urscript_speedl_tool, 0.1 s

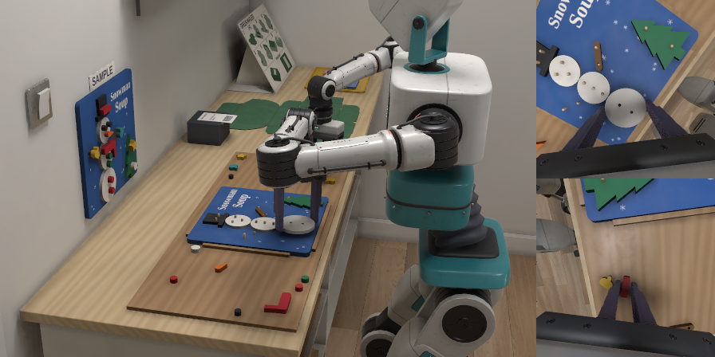R 153 877 2035, 0 100 0, -88 0 47, 23. L 81 856 1696, 0 100 0, 89 0 46, 87. Base. Camera 1701, 0 40 92, 100 -1 0

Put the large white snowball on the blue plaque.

speedl(in_tool([0.000, 0.000, 0.000, 0.00, 0.00, 0.00]), a=5) # right
rq_move(209) # right
speedl(in_tool([0.000, 0.000, 0.041, 0.00, 0.00, 0.00]), a=5) # left
rq_move(102) # left
set_base([0.000, 0.000, 0.00])
